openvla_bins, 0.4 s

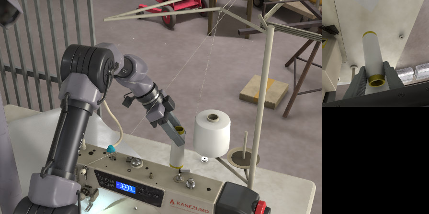R 57 88 1571, 54 72 45, 10 -58 81, 37. Camera 1182, 0 -81 -58

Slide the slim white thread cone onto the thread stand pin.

129 126 121 128 125 128 66
